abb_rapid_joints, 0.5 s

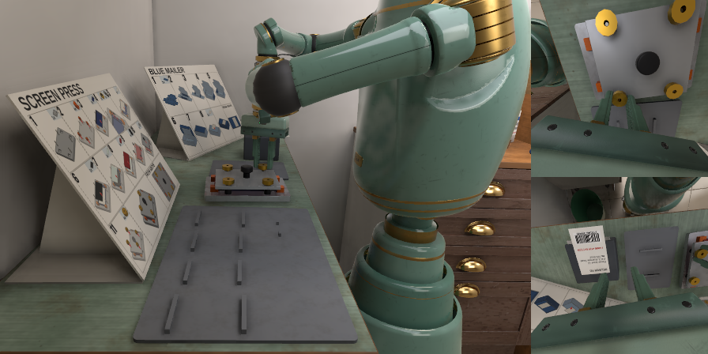R joints 75 72 -65 133 126 -119 92, 360 -299 162, 0 0 -100, -13 99 0, 40. L joints 78 0 -91 94 106 -111 22, 372 -78 58, 0 0 -100, 95 -31 0, 25. Torso joints 302. Base. Camera 429 877 334, -6 -95 -31, -100 5 5
T_ROB_R: MoveAbsJ [74.5,72.0,-65.4,133.2,125.9,-118.5,91.7], vmax, fine, tool0;
T_ROB_R: g_MoveTo 40.1;
T_ROB_L: MoveAbsJ [78.4,-0.2,-90.7,94.2,105.7,-110.6,21.9], vmax, fine, tool0;
T_ROB_L: g_MoveTo 24.5;
Set_torso [301.9];
Set_base [0.0,0.0,0.0];

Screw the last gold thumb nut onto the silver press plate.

T_ROB_R: MoveAbsJ [74.6,72.0,-65.4,133.3,125.9,-118.6,91.8], vmax, fine, tool0;
T_ROB_L: MoveAbsJ [74.1,-0.5,-86.3,94.0,105.2,-117.3,-29.1], vmax, fine, tool0;
T_ROB_L: g_MoveTo 21.7;
Set_base [0.1,0.0,0.0];
